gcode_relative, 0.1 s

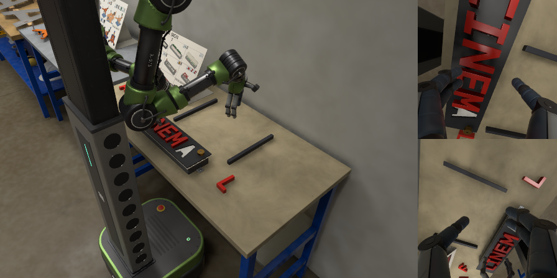R 345 -234 225, 0 2 -100, -88 -48 -1, 64, tips 0 -41 145, 12 40 147, -12 40 147. L 190 25 115, -2 1 -100, 98 21 -1, 87, tips 0 53 145, 12 -52 147, -12 -52 147. Base. Camera -412 -993 961, 49 59 -64, 77 -64 0

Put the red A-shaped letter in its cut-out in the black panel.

T1 G91 G1 X5.8 Y-17.4 Z11.7 A0.1 B0.0 C-7.0 S64.1
T2 G91 G1 X11.8 Y24.3 Z2.3 A-0.3 B-0.1 C9.1 S86.8
